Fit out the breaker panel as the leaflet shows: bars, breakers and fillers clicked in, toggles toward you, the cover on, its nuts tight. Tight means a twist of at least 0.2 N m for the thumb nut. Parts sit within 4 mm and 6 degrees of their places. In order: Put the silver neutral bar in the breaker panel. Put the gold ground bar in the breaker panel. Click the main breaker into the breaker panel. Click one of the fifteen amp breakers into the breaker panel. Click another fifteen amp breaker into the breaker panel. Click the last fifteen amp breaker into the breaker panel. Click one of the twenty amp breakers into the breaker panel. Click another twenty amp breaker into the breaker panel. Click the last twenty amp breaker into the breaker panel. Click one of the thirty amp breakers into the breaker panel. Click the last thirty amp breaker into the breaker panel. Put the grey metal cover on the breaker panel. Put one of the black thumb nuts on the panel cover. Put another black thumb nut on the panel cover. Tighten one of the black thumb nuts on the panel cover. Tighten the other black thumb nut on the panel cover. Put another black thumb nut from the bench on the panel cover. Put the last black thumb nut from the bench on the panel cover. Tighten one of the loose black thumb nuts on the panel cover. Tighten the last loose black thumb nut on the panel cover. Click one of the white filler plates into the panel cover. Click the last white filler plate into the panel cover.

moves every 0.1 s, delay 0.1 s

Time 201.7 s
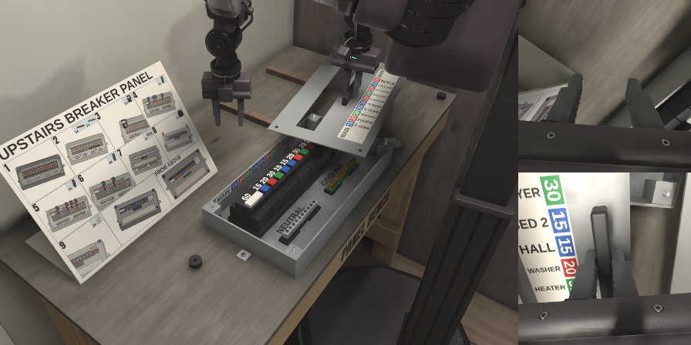C540 R558656507500600500410500544014e579556573 L480659483500600500600500496044e483543423

R504495455499496500500e444505467 Le499501502
R499494454499496500500e447501461
R492494455499496500500e452503458 Le499501502
R485494456500496500500e458495456
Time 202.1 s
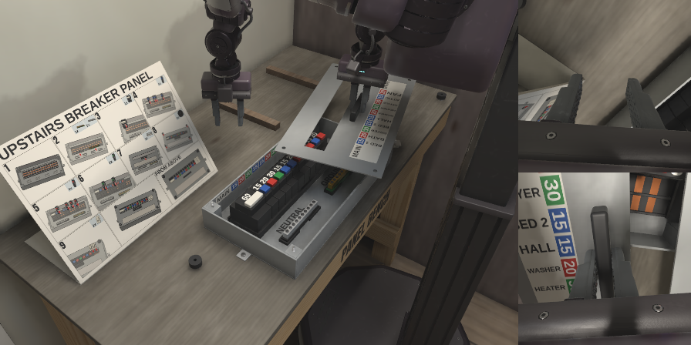C540 R558655488500600500408500539014e554559558 L480659483500600500600500496044e483543423

R480495459499496501500e464486455 Le499501502
R477497462499497501500e475486462
R476499465499497500500e482497468 Le500503502
R474498468499497501500e487501473 Le500502501
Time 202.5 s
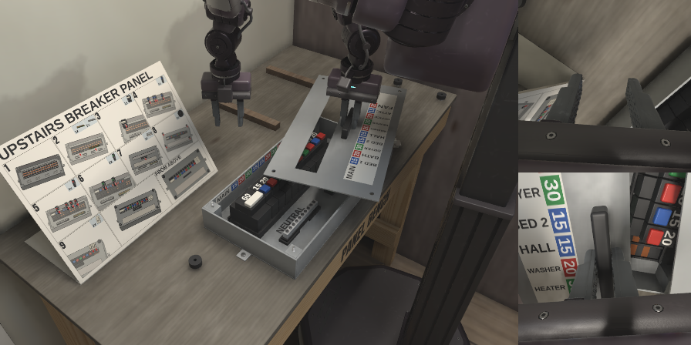C540 R549654471501600500406501534014e538556538 L480659482500600500600500496044e483543423

R472497469499497501500e489500475 Le500501501
R469496470500497501500e490497476
R471496473500497501500e492499477 Le500501501
R476496477499498501500e495499482
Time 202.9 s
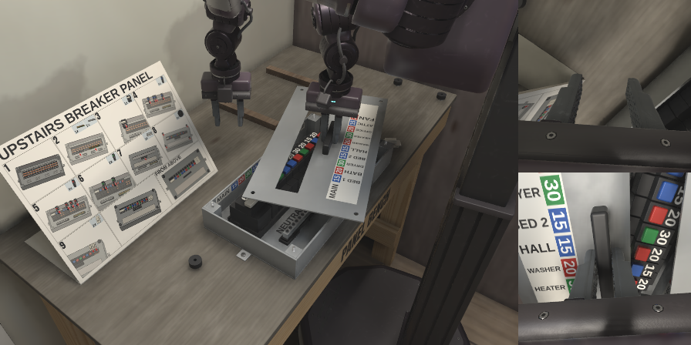C540 R536655457501600500404500529014e532557525 L480659482500600500600500496044e483543423

R483496483499499501500
R489496491
R495497497
R499497500
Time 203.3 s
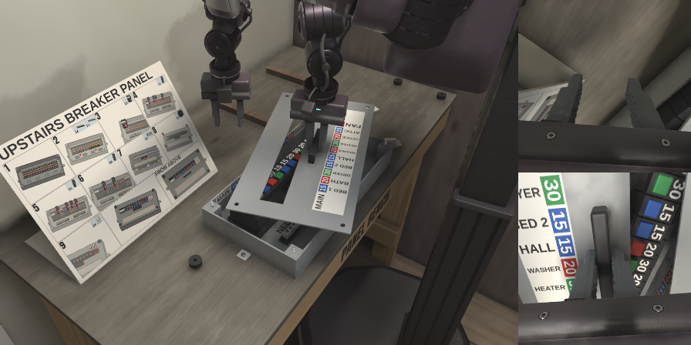C540 R529654451500600500404500528014e530557518 L480659482500600500600500496044e483543423

hold
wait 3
R501497501
R502498502
hold
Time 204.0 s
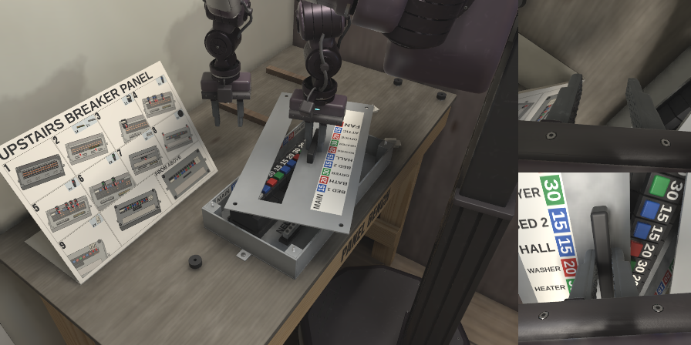C540 R529654451500600500404500528014e530557518 L480659482500600500600500496044e483543423

hold
hold
B499503496
B498509484
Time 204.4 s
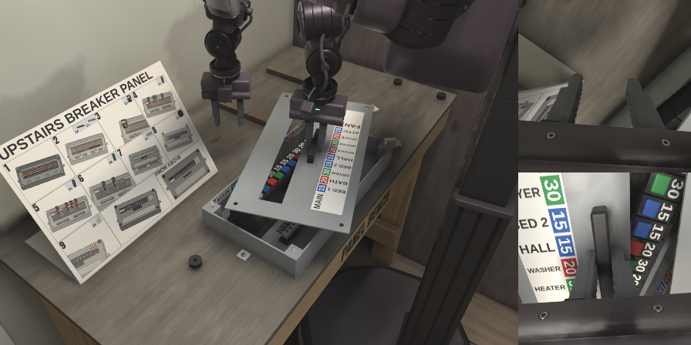C540 R529654451500600500404500528014e530557519 L480659482500600500600500496044e483543423

B496516467
B494524451
B493530441
B493533435
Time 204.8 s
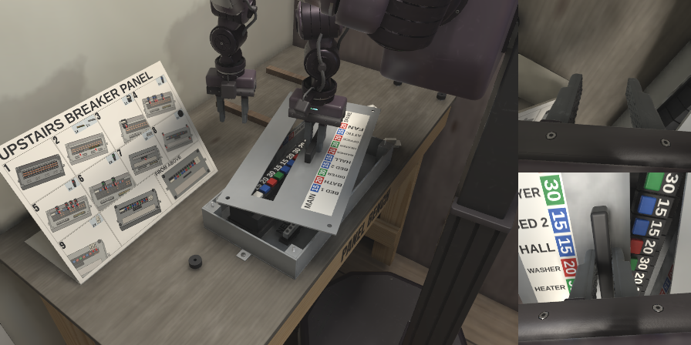C540 R528654451500600499408500539014e536557517 L484659487500600500599500485044e481543427

B493533435
R500497500 B493530439
B495525449
B496518463
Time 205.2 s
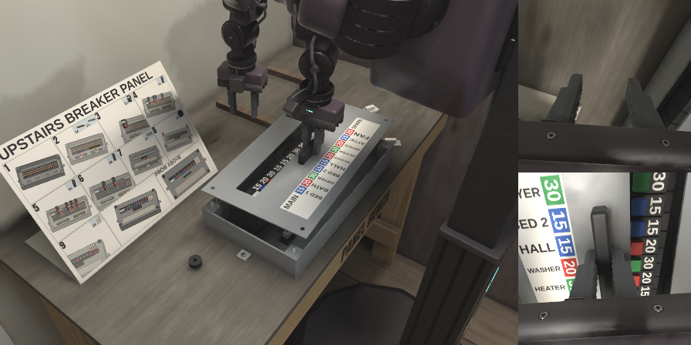C540 R527654449500600500417500556014e548557514 L490659493501600500594500466044e476543436

B498510479
hold
hold
hold
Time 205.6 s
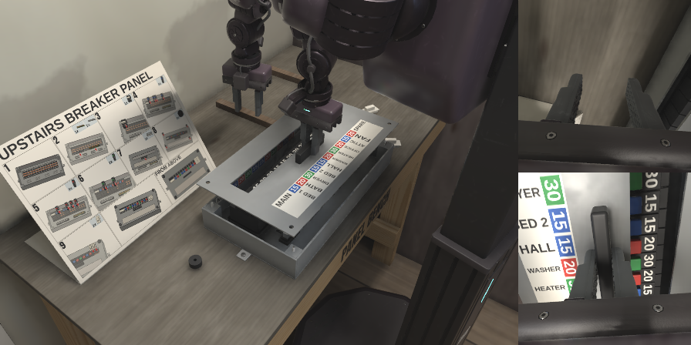C540 R526654450500600500420500560014e552557512 L492659496500600500592500461044e474543440

hold
hold
R501499499
R501503500500499500500
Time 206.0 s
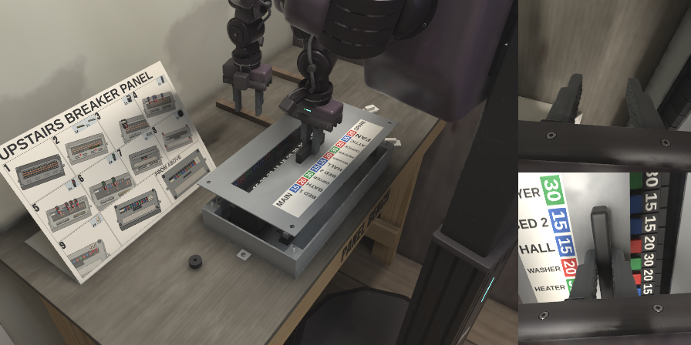C540 R526654450500600500420500560014e551557512 L492659496500600500592500461044e474543439

R502507499
R502509498
R502507498
R501503499
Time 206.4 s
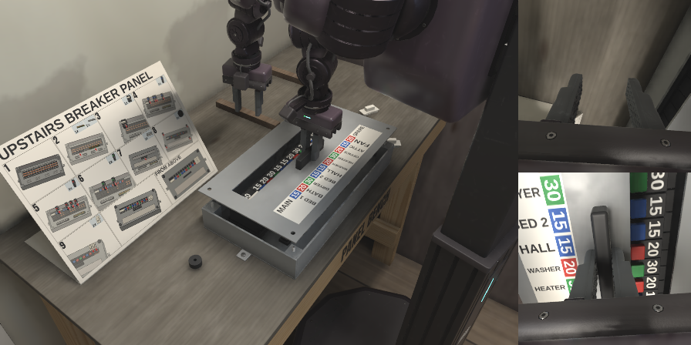C540 R527659449500600500419500559014e551559511 L492659496500600500592500461044e474543439

R501499500
hold
hold
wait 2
R501499500
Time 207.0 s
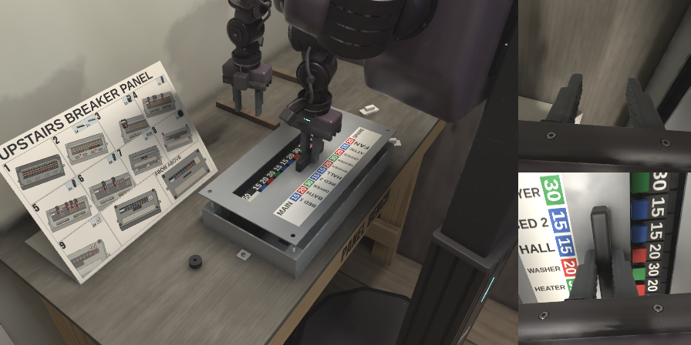C540 R527660449500600500419500559014e551560511 L492659496500600500592500461044e474543439

R501501500500499500500
R502503500
R502505500
R502507500
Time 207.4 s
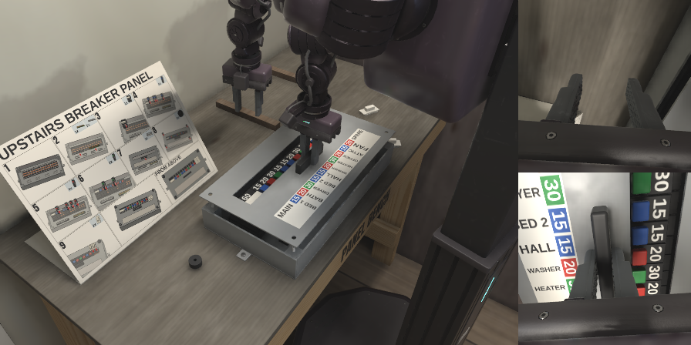C540 R526662449500600500419500558014e551561511 L492659495500600500592500461044e474543439

R502507499
R502506499
R502505499
R501504499
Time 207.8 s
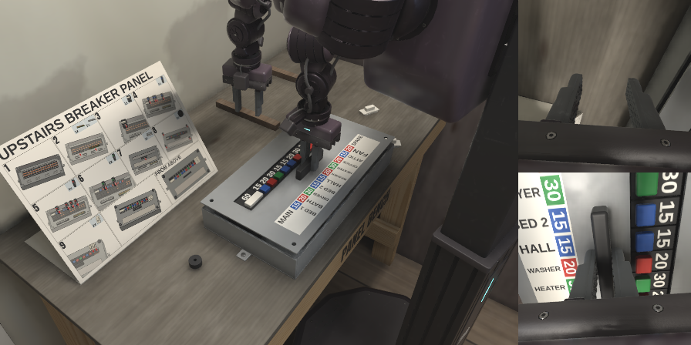C540 R527666449500600500419500559014e551563510 L492659496500600500592500461044e474543439

R501503499
R501503500
R501504500
R501503500
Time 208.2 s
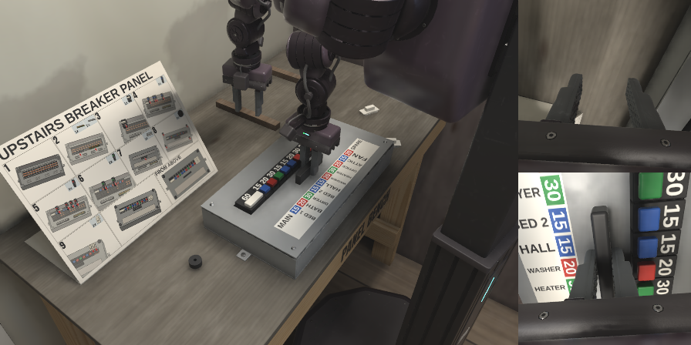C540 R527669449500600499419501559014e551565509 L492659496500600500592500461044e474543439

R501501500
R501500500
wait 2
R501503500500500500514
hold
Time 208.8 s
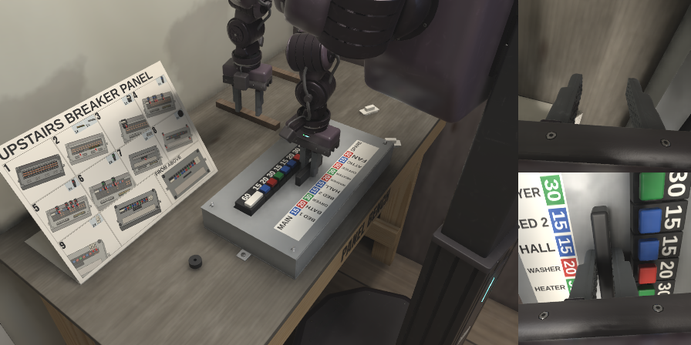C540 R527670449500600500419500559014e551566509 L492659496500600500592500461044e474543439

hold
hold
hold
hold
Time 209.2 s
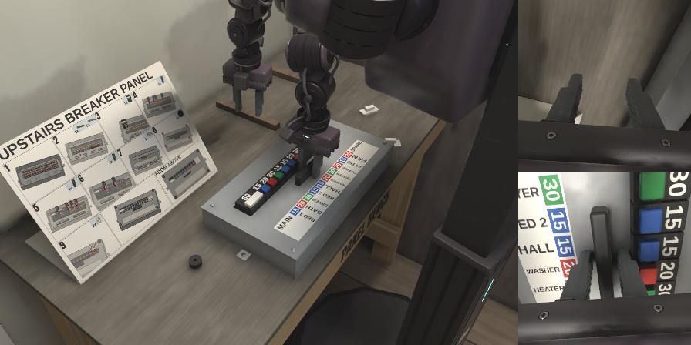C540 R527671449500600500419500559028e551566509 L492659496500600500592500461044e474543439

hold
hold
hold
R501494500 L495501501500497501500
R501489500 L487504502501494502500
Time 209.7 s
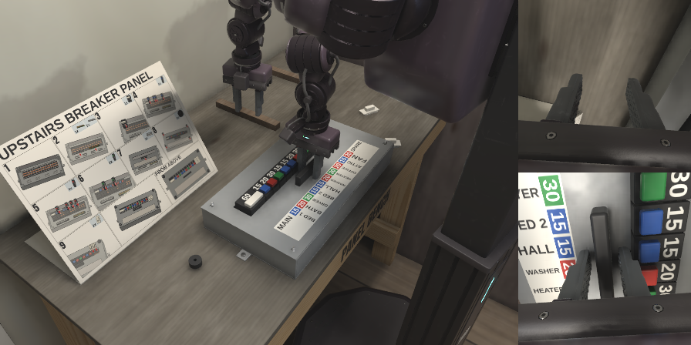C540 R527671449500600500419500559028e551566509 L491659496500600500592500462044e474544439

R502483503500499500500 L476507502501490502500e493516494
R505478507500497500500e504483510 L466510502501486503500e492520493
R509477515500488500500e508477515 L458515504501483505500
R515480524500477500516 L454516507501482505500
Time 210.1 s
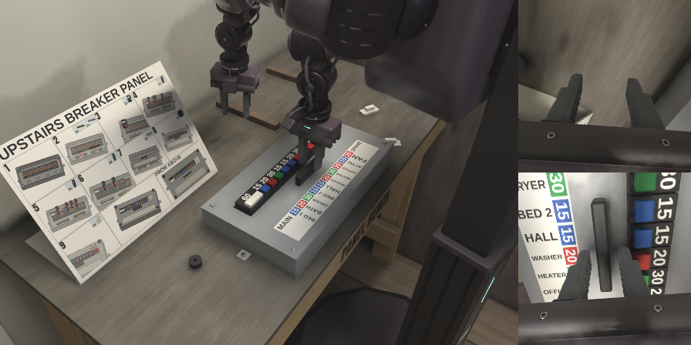C540 R528663451500600500417500555028e553559513 L479663497496600501598504479044e472550437

R520485534500465500500 L453516508501482505500e502527503
R522489541500456500500 L454516506501483505500e503530505
R523494543500452500500 L461516504500485504500
R524497543500451500500 L470514503500488504500
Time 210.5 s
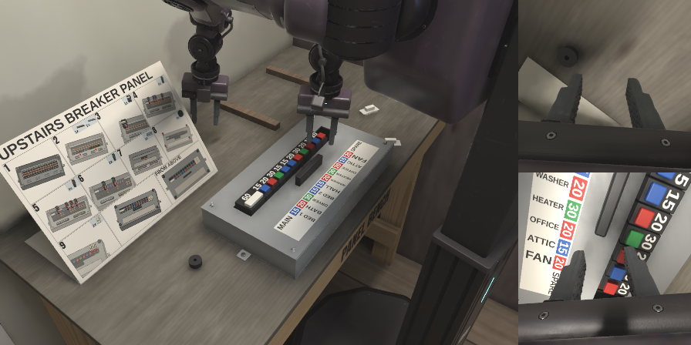C540 R534657465500600500401500511044e560550522 L460670500490600500599510503044e472559438

R524499545500451500500e533474521 L482511501500492503500
R523499545500452500500 L491506501
R522500544500451500500 L497502500501499501500
R522502543500451500500 L501500499
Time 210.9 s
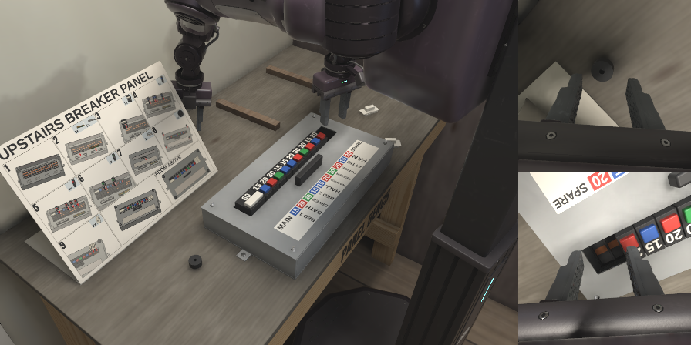C540 R546657487500600500425500434044e578537534 L450675501487599498598514515044e476565441

R522503542501451500500e529482509
R522503541501451500500e528484507
R520502538500452500500e538499513
R517501534500454500500e547515518
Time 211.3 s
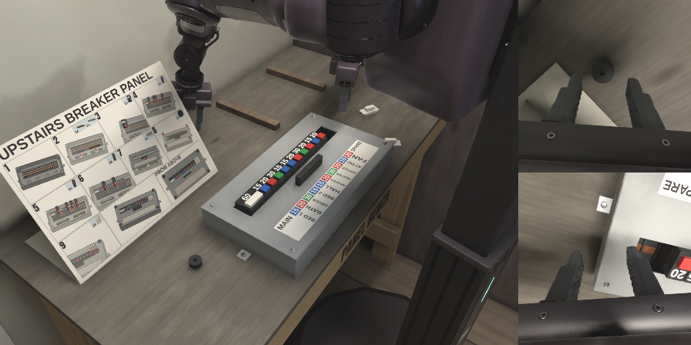C540 R555658505500600500489500401044e594532539 L451675501486599499598514516044e475565441

R516501529500460500500e545521515
R513500523500467500500e537520510
R509500514501479500500e523515505
R505500508501490500500e511509502
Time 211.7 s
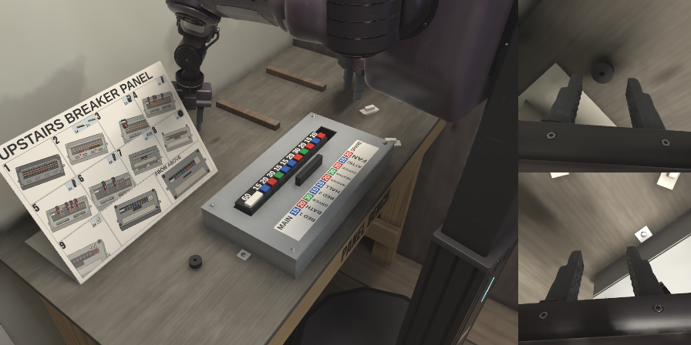C540 R561658517500600500539500408044e608538544 L451675501486599499598514515044e475565441

Re504505501
R500499500
hold
hold
